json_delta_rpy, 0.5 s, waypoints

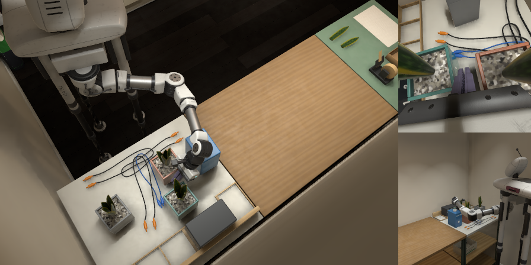R 718 233 103, 18 -59 -79, -95 -30 0, 3. Base. Camera 1112 162 1465, -39 16 -91, 31 95 4

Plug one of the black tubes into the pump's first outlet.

{"arm": {"position": {"x": 19.7, "y": -5.9, "z": -30.3}, "rotation": {"roll": -1.0, "pitch": -0.5, "yaw": -0.1}, "grip": 0.06}, "base": {"forward": 0.1, "left": 0.0, "turn_left": 0.0}}
